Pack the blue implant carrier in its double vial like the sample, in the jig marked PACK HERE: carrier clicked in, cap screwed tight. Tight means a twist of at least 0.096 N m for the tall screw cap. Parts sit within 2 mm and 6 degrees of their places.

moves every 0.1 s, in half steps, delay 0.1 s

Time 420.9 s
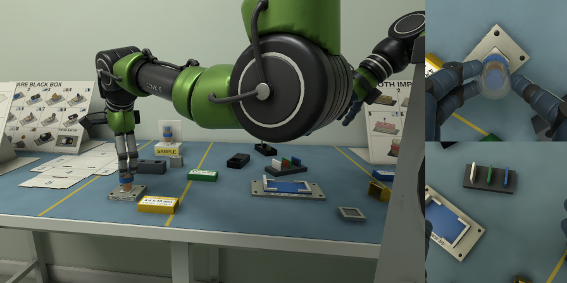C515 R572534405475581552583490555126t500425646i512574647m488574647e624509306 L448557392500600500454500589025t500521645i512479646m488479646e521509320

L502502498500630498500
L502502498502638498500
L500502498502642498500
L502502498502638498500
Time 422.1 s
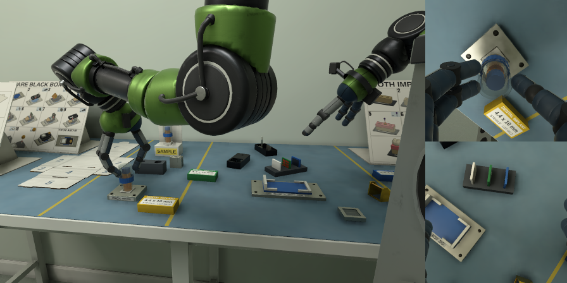C515 R572534405475581552583490555126t500425646i512574647m488574647e624509306 L448557392500600500579500561030t500524645i512476646m488477646e505510333

L502498498500416500500
L502498498500390500500
L502496498500372500500
L500496498502364502500
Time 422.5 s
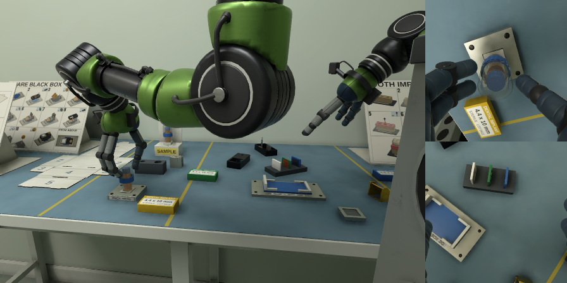C515 R572534405475581552583490555126t500425646i512574647m488574647e624509306 L448558392500600499545501589038t500529645i512473646m488473646e510510330

L500496498502360502500
L500496498502364502500
L500496500504382503500
L498496502503406504500t500496500i500504500m500504500
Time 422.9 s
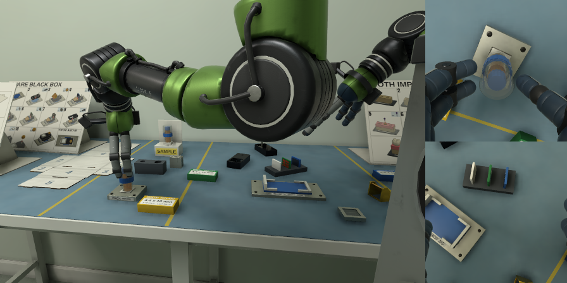C515 R572534405475581552583490555126t500425646i512574647m488574647e624509306 L448557392501600498472502596039t500529645i512473646m488472646e519509323

L498498502503440504500i500505500
L500500500502468502500t500496500m500504500
Lt500496500i500505500m500504500
Lt500496500i500505500m500504500
